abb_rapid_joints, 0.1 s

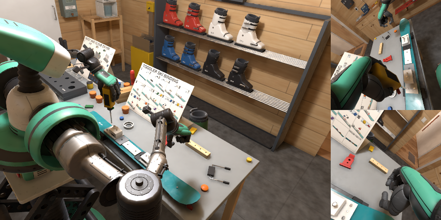R joints 41 94 -37 134 63 -60 50, 430 -298 176, 1 1 -100, 100 1 1, 7, tips 17 31 106, 18 63 107, 7 44 74, -10 40 66, -21 39 60. L joints 105 68 -87 133 99 -58 1, 374 96 243, 2 -1 -100, -43 90 -2, 36, tips 14 -21 124, 21 -72 125, 4 -72 126, -13 -63 121, -28 -68 109. Torso joints 257. Base. Camera -128 -750 817, 61 57 -55, 71 -71 5
T_ROB_R: MoveAbsJ [41.2,93.6,-36.8,134.4,62.9,-59.7,50.5], vmax, fine, tool0;
T_ROB_R: g_MoveTo 7.0;
T_ROB_R: Set_thumb [17.2,31.2,106.3];
T_ROB_R: Set_index [17.8,62.6,107.4];
T_ROB_R: Set_middle [6.5,43.8,74.2];
T_ROB_R: Set_ring [-10.0,40.2,66.2];
T_ROB_R: Set_little [-21.0,38.9,59.8];
T_ROB_L: MoveAbsJ [105.2,68.4,-87.1,133.0,98.8,-57.9,0.8], vmax, fine, tool0;
T_ROB_L: g_MoveTo 35.8;
T_ROB_L: Set_thumb [13.6,-21.3,124.3];
T_ROB_L: Set_index [21.2,-72.0,125.4];
T_ROB_L: Set_middle [4.5,-72.2,125.7];
T_ROB_L: Set_ring [-12.6,-62.6,120.9];
T_ROB_L: Set_little [-27.8,-67.6,109.5];
Set_torso [256.5];
Set_base [0.0,0.0,0.0];

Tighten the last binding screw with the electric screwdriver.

T_ROB_R: MoveAbsJ [41.2,93.6,-36.8,134.4,62.9,-59.6,50.5], vmax, fine, tool0;
T_ROB_R: g_MoveTo 6.8;
T_ROB_R: Set_thumb [17.4,31.6,107.2];
T_ROB_R: Set_index [17.5,62.4,107.2];
T_ROB_R: Set_middle [6.5,43.4,73.8];
T_ROB_R: Set_ring [-10.1,40.3,65.8];
T_ROB_R: Set_little [-20.7,39.0,60.0];
T_ROB_L: MoveAbsJ [103.5,67.7,-85.5,130.4,106.3,-59.3,-12.4], vmax, fine, tool0;
T_ROB_L: g_MoveTo 20.3;
T_ROB_L: Set_thumb [19.2,-57.3,112.2];
T_ROB_L: Set_index [20.3,-49.8,118.4];
T_ROB_L: Set_middle [4.5,-58.4,121.1];
T_ROB_L: Set_ring [-12.6,-64.6,120.9];
T_ROB_L: Set_little [-27.7,-67.5,109.4];
